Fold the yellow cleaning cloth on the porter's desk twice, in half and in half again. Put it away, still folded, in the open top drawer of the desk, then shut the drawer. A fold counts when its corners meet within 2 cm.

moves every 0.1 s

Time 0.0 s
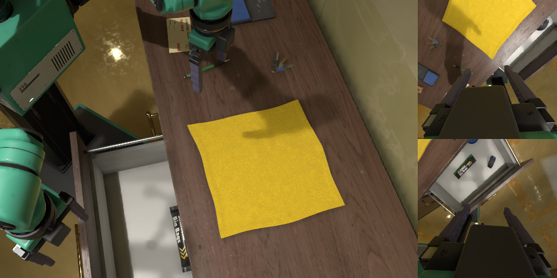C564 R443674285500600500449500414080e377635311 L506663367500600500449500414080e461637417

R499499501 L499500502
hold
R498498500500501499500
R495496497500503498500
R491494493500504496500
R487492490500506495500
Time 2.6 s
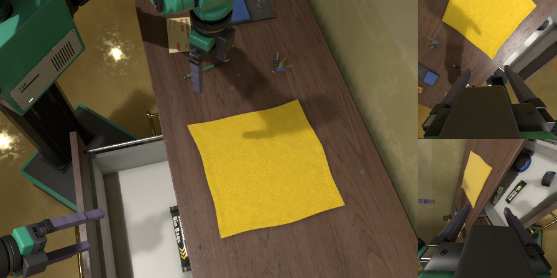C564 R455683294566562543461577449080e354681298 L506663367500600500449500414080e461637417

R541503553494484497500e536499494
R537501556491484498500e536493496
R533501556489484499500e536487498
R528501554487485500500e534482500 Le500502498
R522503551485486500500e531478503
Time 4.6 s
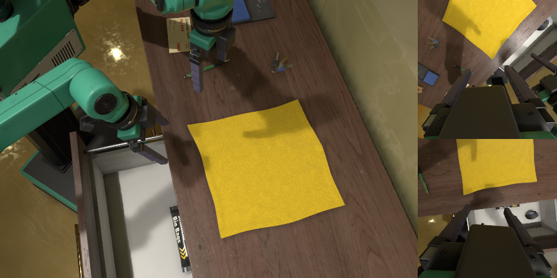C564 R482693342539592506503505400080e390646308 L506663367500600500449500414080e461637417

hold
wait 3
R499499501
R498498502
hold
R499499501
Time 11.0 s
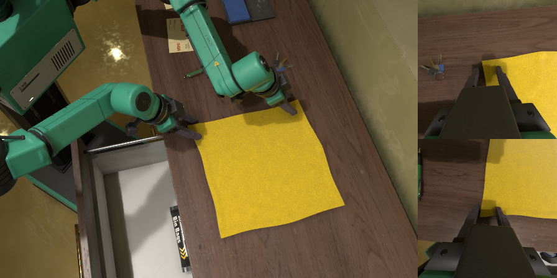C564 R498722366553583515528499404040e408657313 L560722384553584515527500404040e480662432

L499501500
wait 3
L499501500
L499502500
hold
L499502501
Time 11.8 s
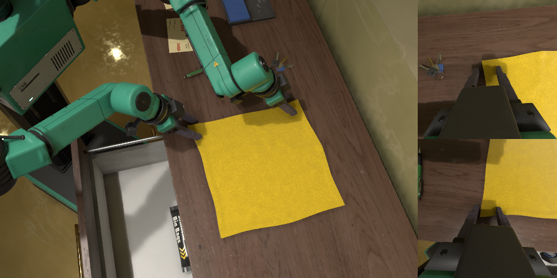C564 R498722366553583515528499404040e408657313 L560722384553583515527500404040e480662432

hold
L500502500500499501500
hold
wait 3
R499504500
L499503501
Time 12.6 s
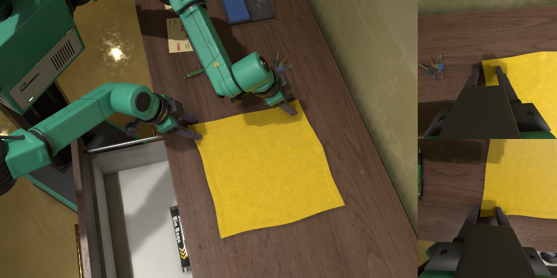C564 R498722366553583515528499404040e408657313 L560722384553584515528500404040e480663431

hold
hold
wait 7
R499504500501500501460 L499503500500501501460
hold
L499503501501500500500
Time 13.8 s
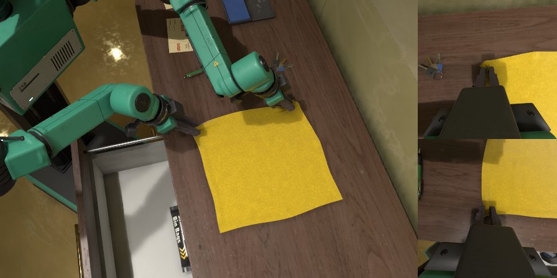C564 R498722365554583515528500404005e407657313 L560722384553584514527499404004e480662432

L500503502
hold
hold
L500503502500500501500
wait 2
R492499504 L494499504
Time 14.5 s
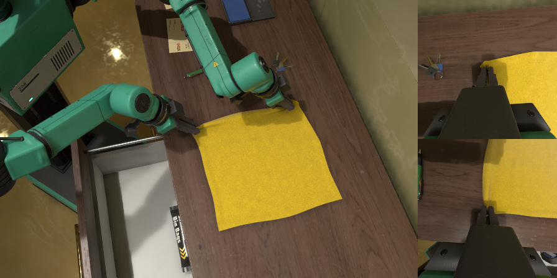C564 R498722366554583515528500404005e407657313 L560722384553584514527499404004e480663432

R485494507500501502500 L487493506
R480487510 L480486508500501501500
R475481511500501501500 L476480509
R474478512500501501500 L474477510
R475477515 L476476512501500500500
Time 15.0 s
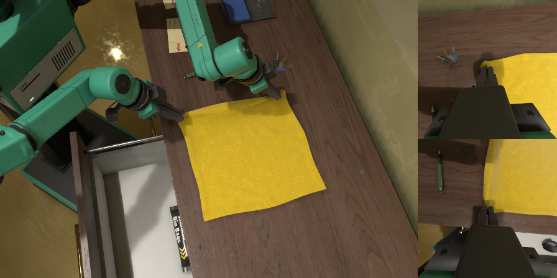C564 R487714371552584514526501403004e403653311 L549714388553584513526499403004e479656443

R479476518500501501500e495483505 L480475516e494485521
R482474521 L482473520501501501500
R484472524 L484471524
R485471526 L486471526
R487472526 L487471525
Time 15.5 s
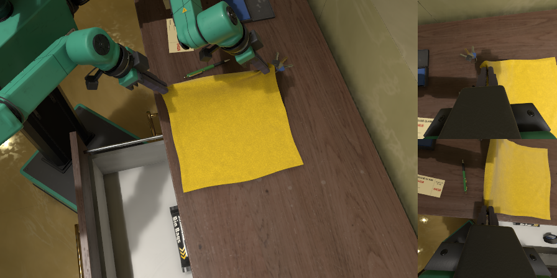C564 R478700384552584514525501403004e401644315 L541700400552584513524500403004e476650457

R488474523500501500500 L488472523
R490479518 L490478519500500500500
R493485513 L493485513
R496492506 L496491506
hold
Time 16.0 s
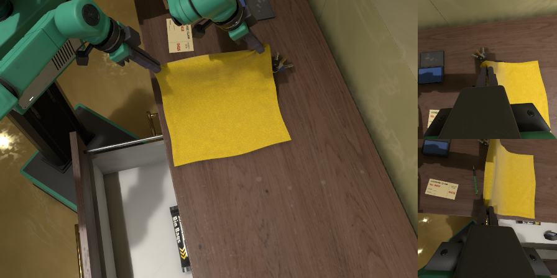C564 R475692391552584514524501403004e403639320 L537692407552584513524500403004e473649465

hold
L499499500
hold
R499500497e497499500 L500499497500500499500e499496495
R502501489 L502500488501500498500
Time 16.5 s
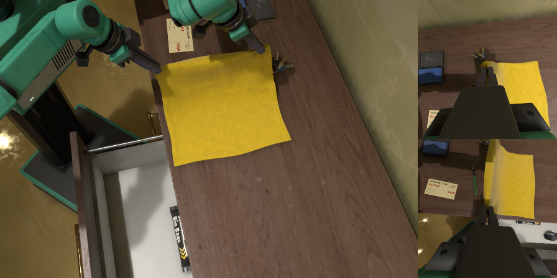C564 R475692390552584514524500403004e402639320 L538692406553584514524500403004e473649465

R505502478 L505502478501500496500
R508504468501500499500 L508504468501500494500
R510506462501499498500 L510506462502499493500
R510510461500499498500 L510508461501499494500
R509513464 L509512463500500495500
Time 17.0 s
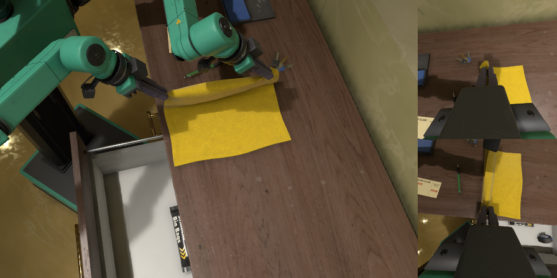C564 R480696372554583516526501403004e396646311 L543696388560579517526501403004e476648448

R508516467e489513486 L509516467500501496500
R507519470500500499500e490512488 L508520470
R506522473 L507522473
R505524476 L506524476
R505525479 L505525480
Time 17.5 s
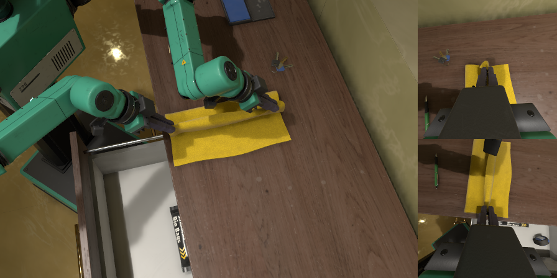C564 R484708357554583516526501403004e391653304 L547708372561577517525501403004e477653431

R504524483 L504525484
R503524486 L503524487e499514480
R502522489 L502522489e498512481
R501519491 L501518491
R500514494 L501513494
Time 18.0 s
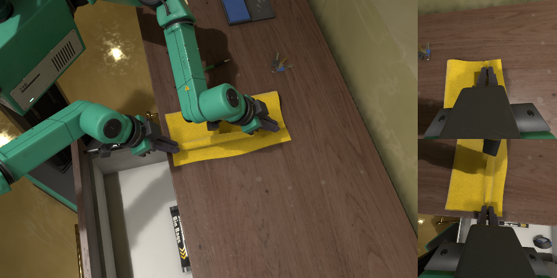C564 R486720350554583516526501403004e390660302 L548719366562577517525501403004e477660422

hold
R499501500
hold
L500501501
R499499500500500500540 L499500501500499500540
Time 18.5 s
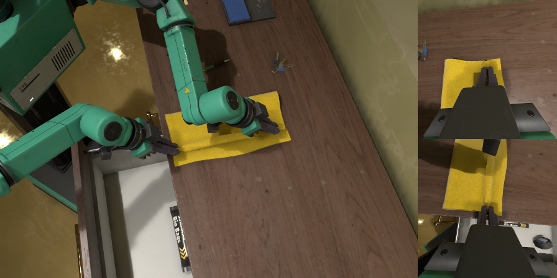C564 R486720350554582516526501403004e390661302 L549720365562577516525500403004e476662421

R499496500500500500540 L499496501500499500540
R498490500499500500535 L498491500500500500540
R495483498e495490501 L495484498500500500530
R490477495500501500500 L490476497500501500500
R485471490502504501500 L484471496500505500500
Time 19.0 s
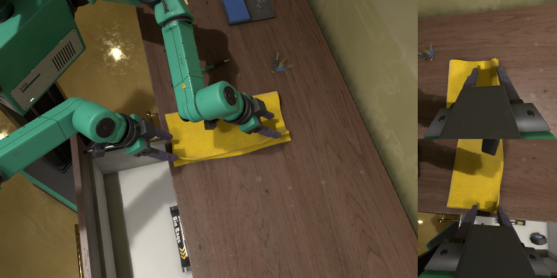C564 R483713348555582515525501403046e387658301 L546713364562577516524500403044e476659421

R483471485505509502500 L483473497500510501500
R485480482509515504500 L486483502500517501500
R489489479511520506500 L490494507500523502500e505489539
R492493477512522507500 L492500509500526503500e504494543
R492495477512523507500 L492501509500527503500e503499542
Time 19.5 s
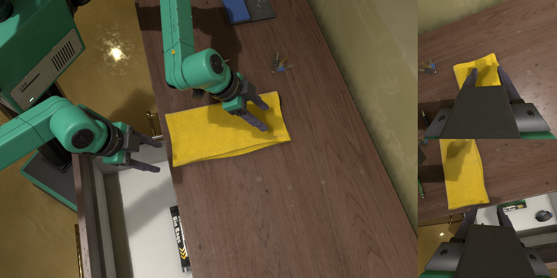C564 R477705337552584513492520402046e377657299 L540707366561579492487501401046e478652438

R491495477512523506500 L492501509500527502500e501503540
R491495477511522506500 L492501509500526502500
R490495478510520506500 L495501508500526502500
R490495479509517505500 L500503507500525502500
R490496479508514504500e490500499 L505506508500525502500
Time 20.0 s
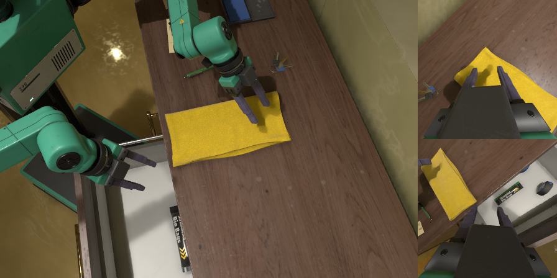C564 R472702325548587512456535418046e372658299 L538708370548581466442500418046e477655457

R489497480506511503500 L509507507500525502500
R489497480505510503500 L511508507500524502500
R488497480505509503500 L512509507500524502500
R488497480505509503500 L513508507500524501500
R488496481504508502500 L513508507500524501500
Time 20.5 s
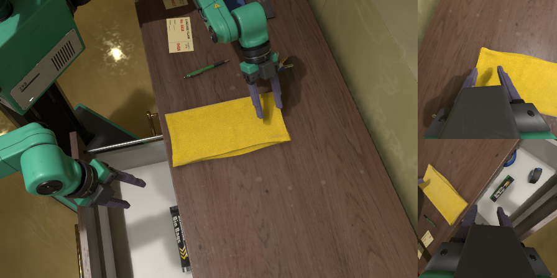C564 R466701314546588512440541431046e365660298 L545713374526582449413497451046e479661460

R489497482504508502500 L512508506501523501500
R490497483504507502500 L510506505500521501500
R492498487503506502500 L507505504500516501500
R494499493 L504503503500510500500
R497499498500502501500
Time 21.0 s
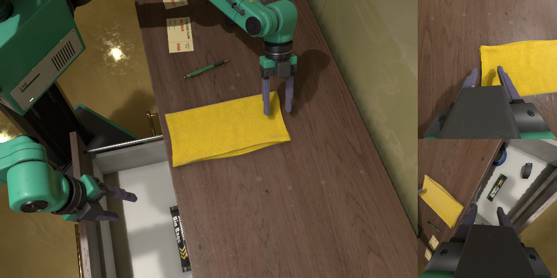C564 R462700307545589512433542439046e362662298 L550716375508582443402495478046e482666450

L499499502500501500500
R499499501500500500500
hold
L499499500
L499502500
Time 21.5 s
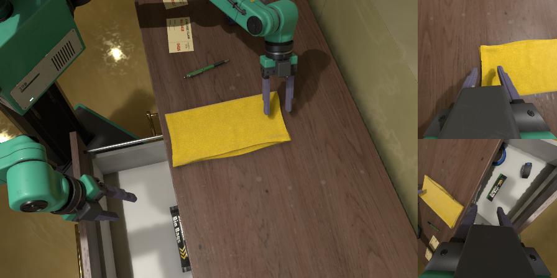C564 R462700307544589512432542440046e362662298 L550716375508582443402495479046e482666450

L499508501
L499513501
L499513501
L499510501
L499506501
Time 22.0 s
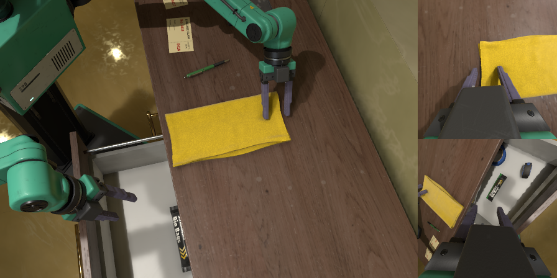C564 R462700307544589512432542440046e362662298 L550722375508582443402495479046e482669450

L499504501e500498496
L499504501e499497497
Le500501498
hold
L499504501
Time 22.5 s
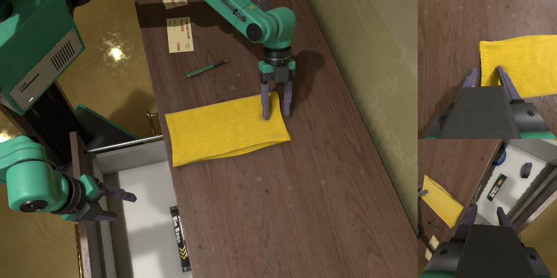C564 R462700307544589512432542440046e362662298 L550722375508582443402495479046e482668450

L499504501501500499460
L499504501501500499460
L499504501501500500460
L501504501501500500490
L501505501501501500495
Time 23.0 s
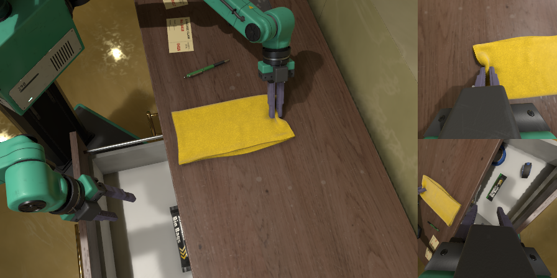C564 R462700307545589512432542440046e362662298 L549722375508582443402495479008e482668450

hold
L500505501501500500500
hold
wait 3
L498496501502499499500
L495486500
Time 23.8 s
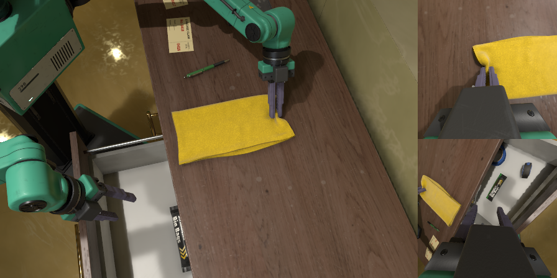C564 R462700307544589512432542440046e362662298 L549721375509582444402496479007e482668451

L491475498502499498500
L487467497503498497500
L481466497503498497500
L475468496503498497500e493481512
L470473495504498496500
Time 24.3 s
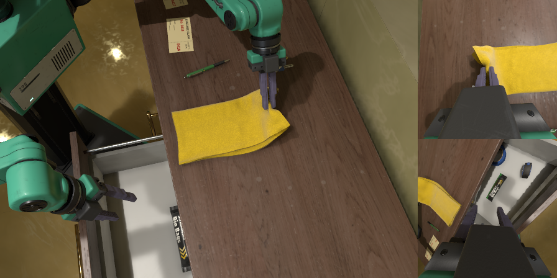C564 R462700307544589512432542440046e362662298 L541706374515584448403502475007e479660457

L466476494505498496500
L462481493506498496500
L460485493506498495500
L459492491506499495500
L459500491506499495500
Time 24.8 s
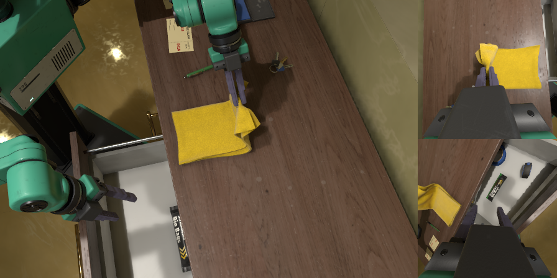C564 R462700307544589512432542440046e362662298 L522697370525587458405514472007e475653463

L460507491505499496500e497490497
L462512491505499496500e498490494
L466517491505499496500e500493490
L470520492505499496500e501495487
L474521494504499497500
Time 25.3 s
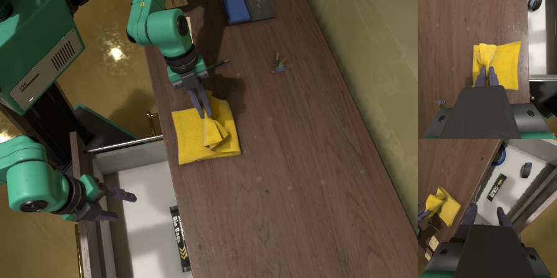C564 R462700307544589512432542440046e362662298 L503705365533588467407524472007e474648459

L477521495504499497500
L480522496504500497500
L483522497504500497500
L486519497503499498500
L489515498502500498500
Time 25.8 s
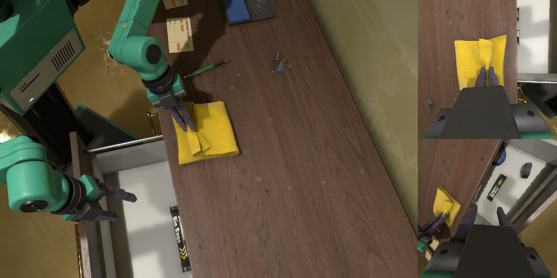C564 R462700307544589512432542440046e362662298 L493716363538589474409531472007e476648452

L493508500501500499500
L497502501
hold
hold
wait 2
L500500501
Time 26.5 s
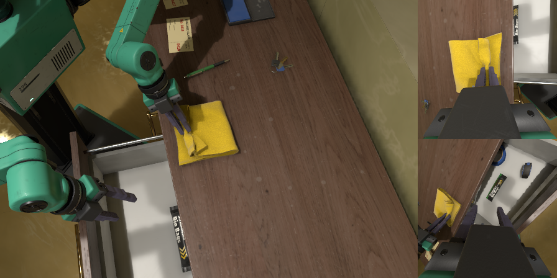C564 R462700307544589512432542440046e362662298 L491718362539589474409532472007e476649450

hold
L500500501
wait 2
L497497501500500500540
L495494500501500500540
L493490498502500501540
L493486496503499502516
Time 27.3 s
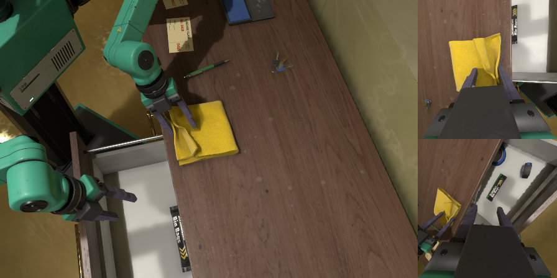C564 R462700307544589512432542440046e362662298 L490716362538589476409531473052e476647449

L493481495507498503500e494486482
L493477493510498505500e492484475
L493474492511498507500e492487471
L493475492511498507500e492491471
L494480494509498505500
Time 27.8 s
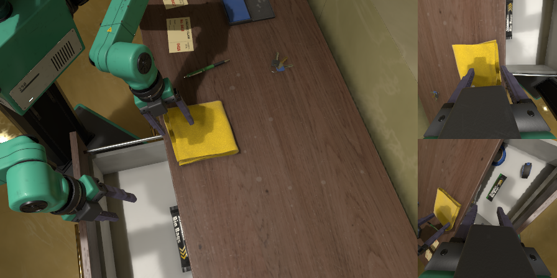C564 R462700307544589512432542440046e362662298 L487705358530595492407527474062e472641437

L495486497506499504500
L497492500503499502500
L499497501
hold
hold
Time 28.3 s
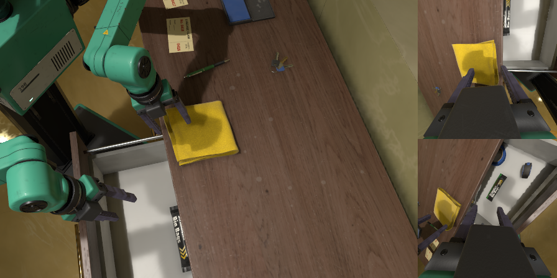C564 R462700307544589512432542440046e362662298 L485701357527596498407525474062e470640432

L507506504499501503500
L515513507497501506500
L522519510495501509500
L525522512494501511500
L526524512494501511500
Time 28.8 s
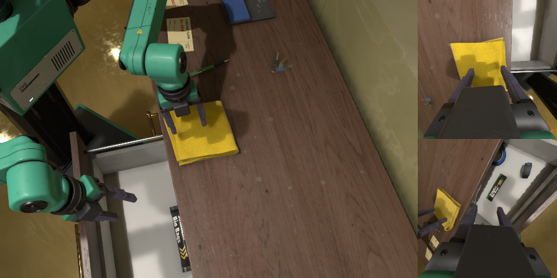C564 R462700307544589512432542440046e362662298 L495710360512599491404509475062e475647439

L524524511495501510500
L516522508497501507500e506514507
L508520505498500503500e504510503
L500515501499500501500e502506501
L493511500
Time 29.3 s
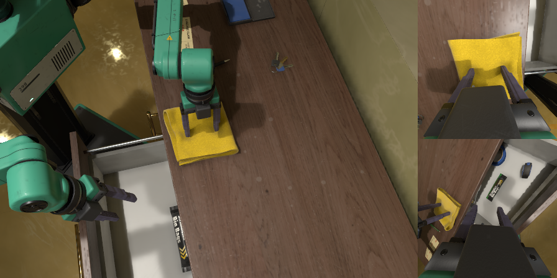C564 R462700307544589512432542440046e362662298 L501720363503599487403499476062e479654442

L487506498
L483504497
L480503496
L480503496
L481503496
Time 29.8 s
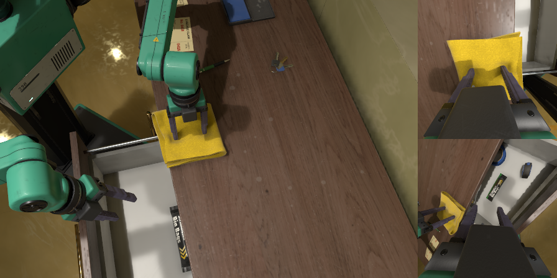C564 R462700307544589512432542440046e362662298 L493721361503599487403500476062e478653442

L483503497
L488503498
hold
hold
hold
R500499500500500500516 L498493501
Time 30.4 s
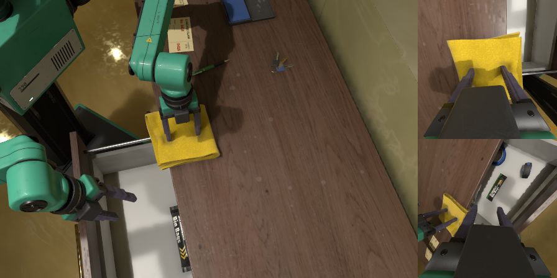C564 R462700307544589512432542440046e362662298 L490721360503599487403500476062e478652441

R500500501 L498482502
R500502506503499498500 L502472507499500500500e496490506
R501505512507499495500 L507466515e495489514
R504511521512498491500 L512467527498500500500e495493525
R506516529517497487500 L518471538497500499500e496499534
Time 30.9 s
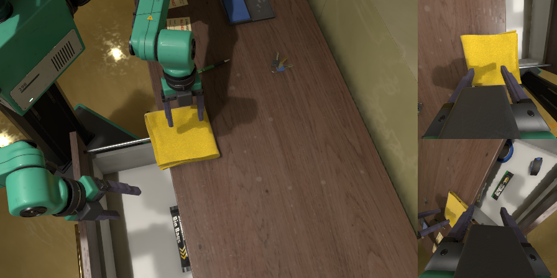C564 R463703312550584521436553443062e359665298 L493707366503599485403499476062e476648448

R507519532519496486500 L521474543497500499500e495503537
R506518533519497486500 L521475544498500500500e494504534
R504518533518497487500 L520478542499500500500e493505529
R502518534516497488500 L519480541499500499500e492505526
R500519535514498489500 L518482539
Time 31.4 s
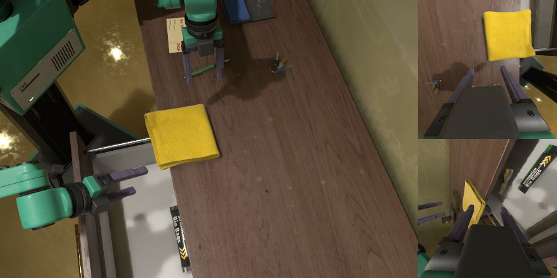C564 R466713329565558548456581462062e353672298 L504695388504598480403499476062e473651467

R498517535512498491500 L516484537
R497514530509498493500 L513489530
R497509522506499495500 L509493521
R498505511 L504496511
hold
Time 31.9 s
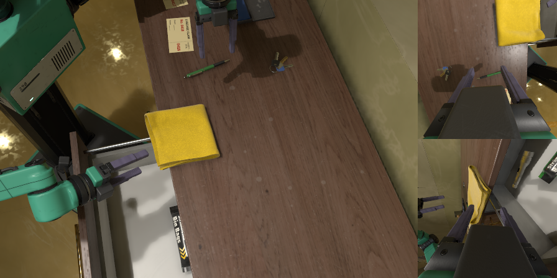C564 R466720342570543557466590474062e352675298 L510690401504598480403499476062e470654474

hold
hold
hold
R499499501
R499499502
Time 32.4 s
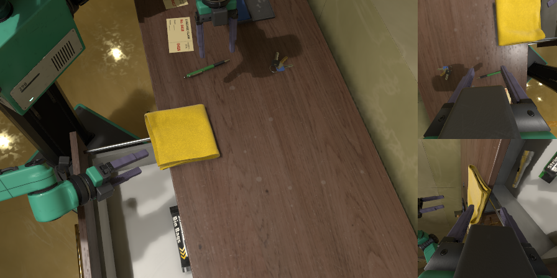C564 R466720342570543557466590474062e352675298 L510690401505598481403500476062e470653474

hold
hold
hold
R504504505
R510508510e519497496
R514508513e523494496
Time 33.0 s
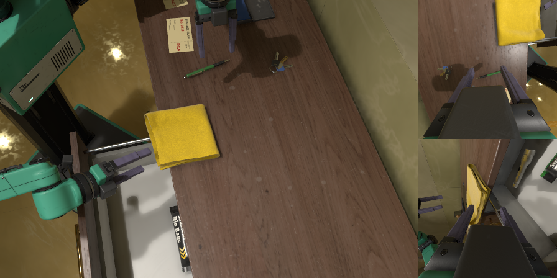C564 R468722344570543557466590474062e356675297 L510690401505598481403500476062e470653474

R515505513e524495496
R515502513e523493498
R514500513e524491499
R513499512e522491500
R511498510e520490501
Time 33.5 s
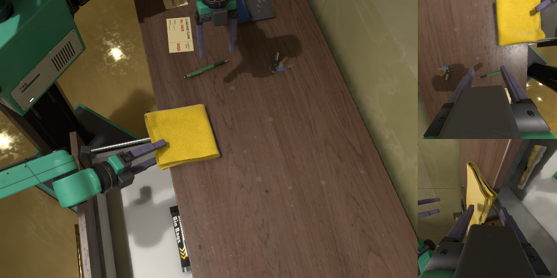C564 R476723351570543557466590473062e368671296 L510690401505598481403500476062e470654474

R506499506e513494501
Re503498500
hold
hold
R499499501501500500460
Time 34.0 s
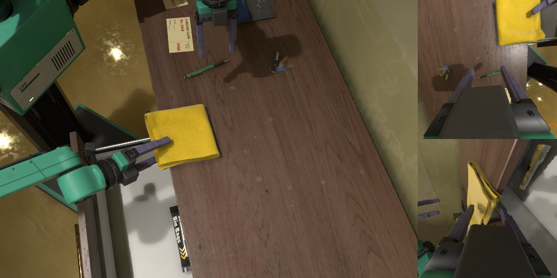C564 R478723352570543557466590474062e370669296 L510690401505598481403500476062e470653474

R499499501501500500460
R499500500500500500460
R499499501499500499465
hold
R499500500500500500500
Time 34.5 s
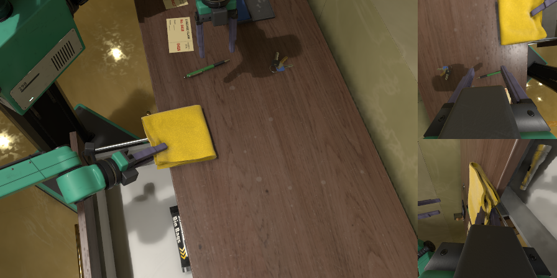C564 R478722352571542557467591474009e370669296 L510690401505598481403500476062e470653474

hold
hold
hold
R498494500497499505500e506481503
R497484499493499509500e505469505
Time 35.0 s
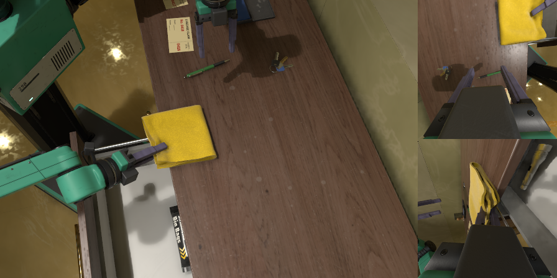C564 R478722352569544557465590473009e371667297 L510690401505598481403500476062e470653474

R497475498489499512500
R496469497488499514500
R494466496487498515500
R493465495486497515500
R492464495485495516500e517471514
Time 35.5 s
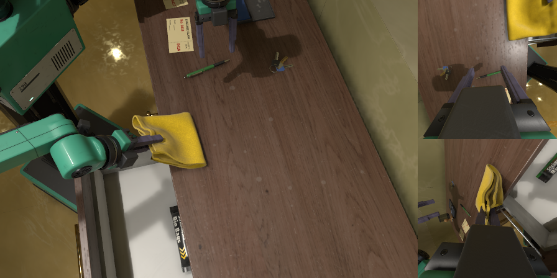C564 R476706350554571546446571454009e373652301 L510690401505598481403500476062e470653474

R491463494484493516500e521471517
R490463495484491516500e524474519
R489465495485488515500e525477520
R487472497486483512500
R486482498487479508500
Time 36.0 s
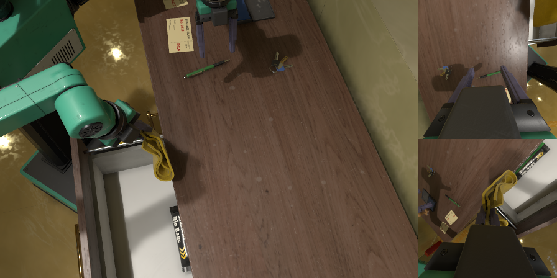C564 R471689347525592530442539428008e384640310 L510690401505598481403500476062e470653474

R486493500489476504500
R486501502491473502500
R486505502493472500500
R487506502493472500500e505502501
R487506503493473500500e505500502
